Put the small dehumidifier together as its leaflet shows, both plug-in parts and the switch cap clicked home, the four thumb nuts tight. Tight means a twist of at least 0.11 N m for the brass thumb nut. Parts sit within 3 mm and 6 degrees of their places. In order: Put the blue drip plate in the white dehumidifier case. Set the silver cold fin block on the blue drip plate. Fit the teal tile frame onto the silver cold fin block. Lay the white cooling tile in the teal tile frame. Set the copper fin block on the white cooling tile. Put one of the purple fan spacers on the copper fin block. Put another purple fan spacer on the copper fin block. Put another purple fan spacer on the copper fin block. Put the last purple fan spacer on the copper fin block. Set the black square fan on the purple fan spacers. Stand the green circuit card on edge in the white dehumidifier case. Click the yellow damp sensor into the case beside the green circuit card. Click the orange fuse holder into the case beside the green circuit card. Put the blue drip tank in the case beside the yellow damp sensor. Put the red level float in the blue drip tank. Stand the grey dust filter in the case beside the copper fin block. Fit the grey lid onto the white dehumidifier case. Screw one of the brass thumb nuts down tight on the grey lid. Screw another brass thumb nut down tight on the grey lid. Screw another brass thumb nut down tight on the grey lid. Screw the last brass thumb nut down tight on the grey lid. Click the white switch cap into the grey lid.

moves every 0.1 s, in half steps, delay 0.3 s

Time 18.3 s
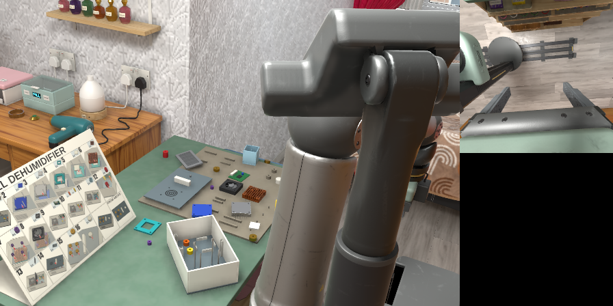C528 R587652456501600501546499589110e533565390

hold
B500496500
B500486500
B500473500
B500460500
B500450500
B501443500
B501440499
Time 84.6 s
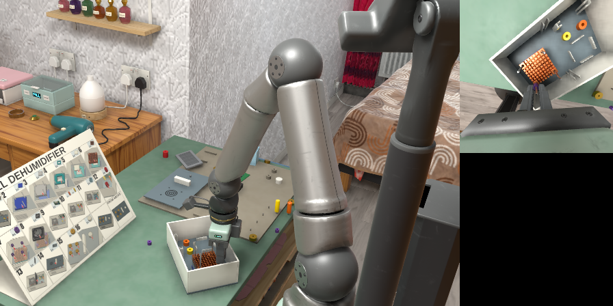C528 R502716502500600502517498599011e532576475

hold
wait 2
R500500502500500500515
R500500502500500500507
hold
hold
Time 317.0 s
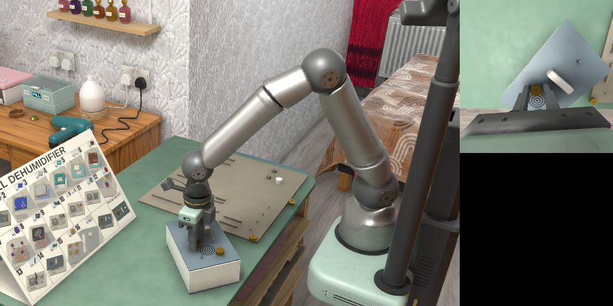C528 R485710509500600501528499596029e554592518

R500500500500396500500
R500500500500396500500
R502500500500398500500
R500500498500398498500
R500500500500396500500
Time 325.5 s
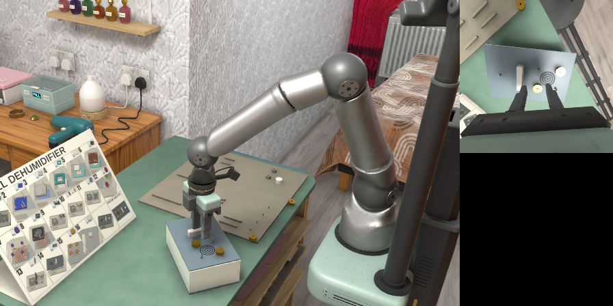C528 R490701513500600499560499420038e562591507

R529502525500422500500
R531504525500422500500
R529508523500420500500
R529510523500422500500
R529508525500422500500
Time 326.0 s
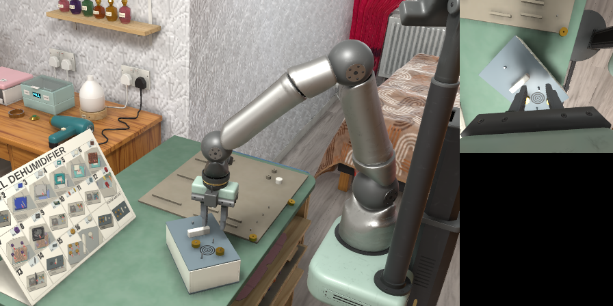C528 R498701520501600500599499483038e567587516

R529510525500422498500
R527510524500422500500
R529510525500422500500
R531510525500422500500
R529510525500422500500
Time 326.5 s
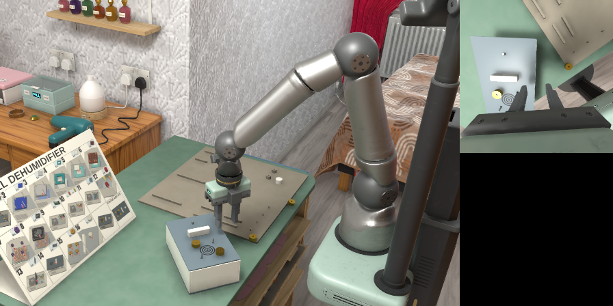C528 R505704526501600501583499556038e571584523

R527512524500422500500
R527512524502422500500
R527512524502420500500
R527512522500422500500
R527514522500422498500
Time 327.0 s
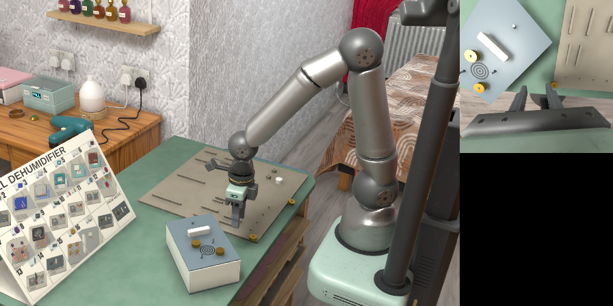C528 R513707533500600501522499597038e575583528

R527516522500422498500
R525518522500422500500
R523520520500424500500
R522522517500428500500
R513520510500444500500e488502500
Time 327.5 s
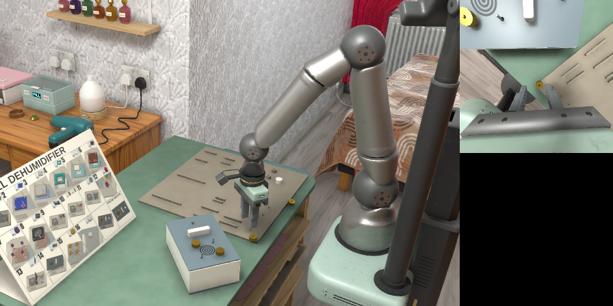C528 R521711538500600501449499586038e577582532

R507516505500464500500
R502510502502478500500
R499504504502488500500
hold
R500500500
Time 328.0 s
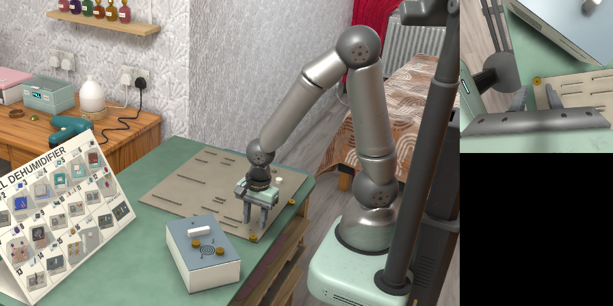C528 R525716541499600501413499549038e575583533

hold
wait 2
R500518500498514500500
R498534500498526500500
R498542500500526500500
R500540498500518500500
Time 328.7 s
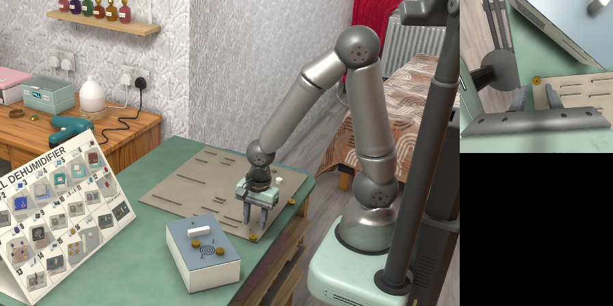C528 R525717541499600501412498547038e574583533

R500532500500510500500
R500522500
R500514500
R500510500
hold
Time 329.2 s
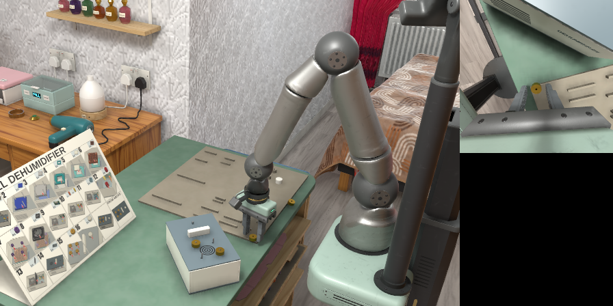C528 R524727541499600501421499562038e563587534

hold
R500500500500500500474
hold
hold
hold
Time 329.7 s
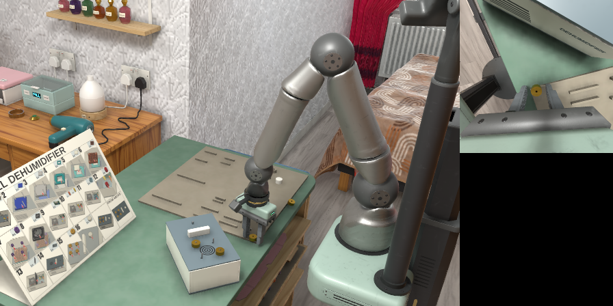C528 R524728541499600501421499562038e561588534

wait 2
R500482500
R502462500
R500444500500494500500
R498436500500484500500
R495442493500470500500
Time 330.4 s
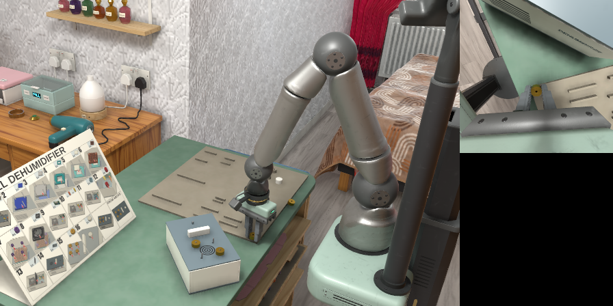C528 R524726541499600501421499562021e562587534

R492456487500458500500
R490472486500462500500
R494482489500474500500
R495492493
hold
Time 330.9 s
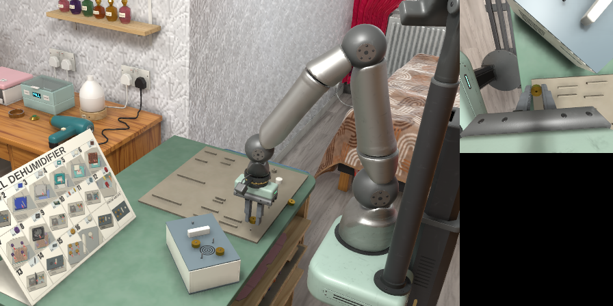C528 R523711539498600501408498540021e578582533

R500500500500500500500
hold
R498498500500496500500
R491492491500482500500
R485484481500466500500
R476478470500448500500
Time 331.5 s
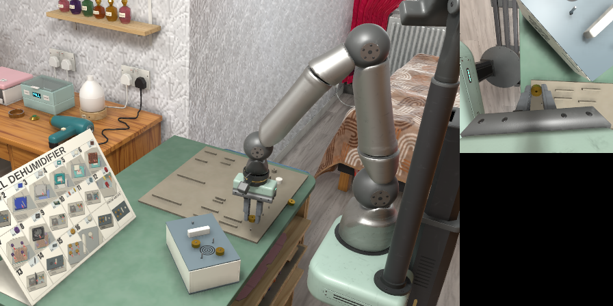C528 R523710538498600501405498533021e580581533

R468476459500432500500
R465478452500428500500
R463482452500428500500
R463486452500426500500
R463488452500426500500
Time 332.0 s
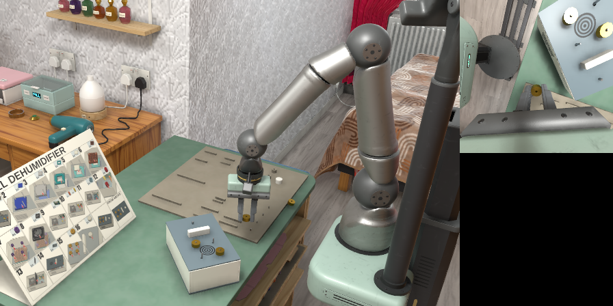C528 R518705532498600500400498493021e580581532

R463488452498428500500
R463490452498428500500
R463490452500426502500e474508488
R463488452500426502500e474510488
R463486452500428500500
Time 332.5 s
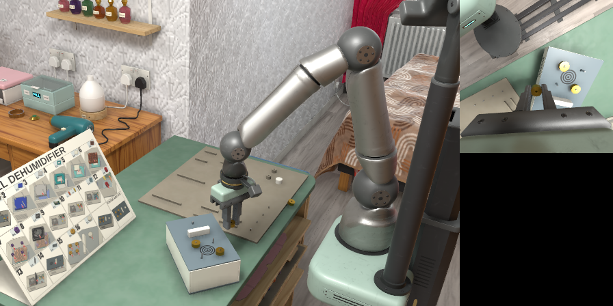C528 R508701519499600499429499430021e573583531

R462488454500428500500
R465494452500430500500
R468498455498436500500
R477504466498452500500
R485508480500470500500e476512509
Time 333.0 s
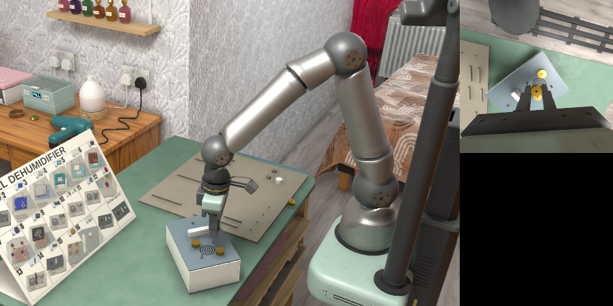C528 R497698506500600499492499400021e565586528

R491508491500482502500e483508516
R496504497500490502500e490504515
hold
hold
hold
